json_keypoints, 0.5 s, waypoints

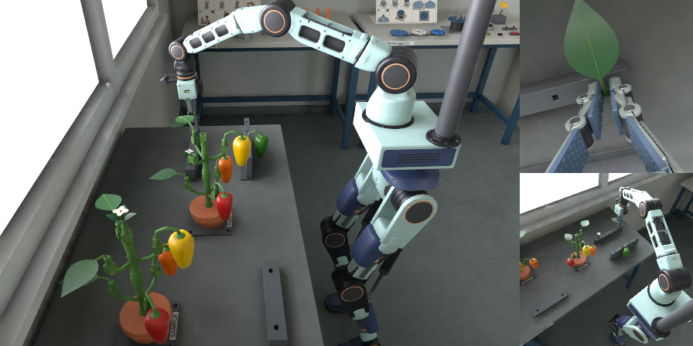R 633 -269 82, -5 0 -100, 0 -100 0, 11. Base. Camera 473 1094 821, -5 -82 -58, -100 6 0
{"arm": {"points": [638.5, -268.3, 202.4, 632.9, -253.1, 82.4, 632.9, -284.0, 82.5]}, "base": [0.0, 0.0, 0.000]}

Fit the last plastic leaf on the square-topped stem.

{"arm": {"points": [633.3, -223.1, 294.6, 627.7, -213.5, 174.7, 629.5, -233.6, 174.7]}, "base": [0.0, 0.2, 0.000]}
